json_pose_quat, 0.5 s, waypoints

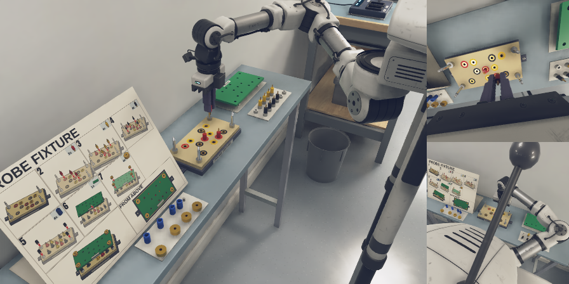R 672 82 119, 0 0 -100, 0 -100 0, 12. Base. Camera 176 874 710, 41 -67 -61, -86 -51 -1
{"arm": {"position": [0.672, 0.082, 0.119], "rotation": [0.002, 1.000, 0.001, 0.000], "gripper": 0.012}, "base": [0.000, 0.000, 0.000]}

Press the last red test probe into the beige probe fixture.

{"arm": {"position": [0.696, 0.177, 0.093], "rotation": [0.000, 1.000, 0.002, 0.002], "gripper": 0.000}}
